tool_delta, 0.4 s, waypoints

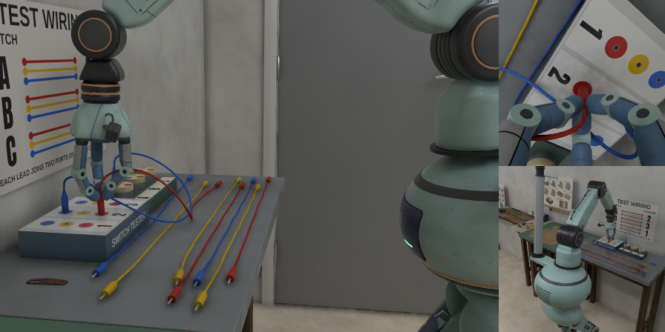R -243 225 816, -5 100 1, -100 -5 6, 0, tips 0 -7 146, 9 8 146, -4 2 144. Base. Camera 308, 0 22 98, 100 0 0

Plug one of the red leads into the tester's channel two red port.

R501499506500501500500t500500498i496495496m501500498 B499500500
